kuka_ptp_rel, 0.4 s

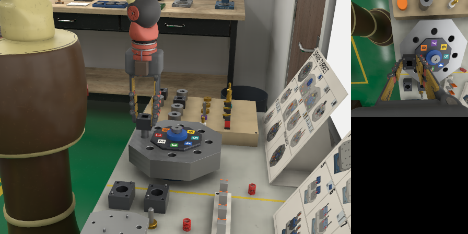R joints 52 14 41 100 0 25 60, 327 -374 101, 0 0 -100, 92 -38 0, 39. Torso joints 388. Base. Camera 119 -1421 572, 25 88 -41, 96 -26 2

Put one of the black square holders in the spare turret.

PTP_REL {A1 -0.01, A2 1.92, A3 0.86, A4 -1.05, A5 0.03, A6 -1.70, A7 -0.02}
GRIP(29.1)
